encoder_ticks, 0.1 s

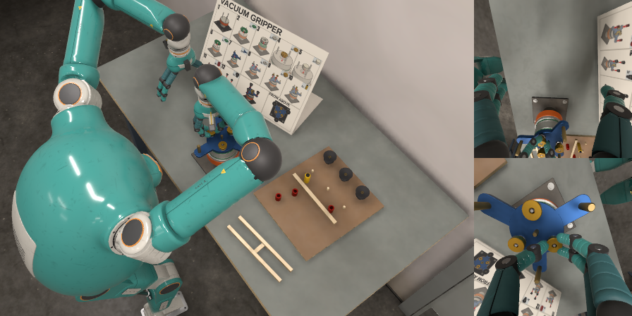R joints 140 41 -90 106 -62 78 111, 380 33 147, 0 0 -100, -93 36 1, 11, tips 0 -15 144, 12 13 145, -12 13 146. L joints 126 85 -80 125 -65 91 72, 384 217 164, -1 0 -100, 100 9 -1, 126, tips 0 84 140, 12 -83 141, -12 -83 141. Torso joints 416. Base. Camera 63 -672 1284, 25 44 -86, 87 -50 0
3637,2513,1025,3254,1347,2930,3311,11,0,-15,144,12,13,145,-12,13,146,3480,3018,1135,3473,1309,3084,2873,126,0,84,140,12,-83,141,-12,-83,141,416,0,0,2048

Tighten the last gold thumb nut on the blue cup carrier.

3654,2510,1005,3252,1360,2916,3378,1,0,7,132,12,-3,138,-12,-4,138,3479,3018,1135,3473,1309,3083,2872,126,0,84,141,12,-82,142,-12,-83,142,416,0,0,2048
